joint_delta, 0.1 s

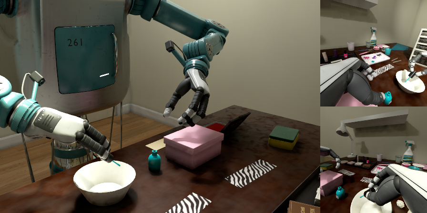R joints 70 73 -96 120 -6 -12 124, 464 -188 100, 9 68 -73, 98 5 17, 10, tips 15 35 124, 21 59 125, 4 61 125. L joints 66 44 -79 113 44 -34 82, 482 16 125, -15 -69 -71, -98 21 0, 47, tips 15 -16 124, 21 -78 126, 4 -78 125. Torso joints 255. Camera 932 -492 367, -67 68 -31, 71 70 1

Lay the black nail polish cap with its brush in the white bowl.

R284502705467356550627490t500509497i499496499m500494498 L507505500504512499495499t500500500i500500499m500500500
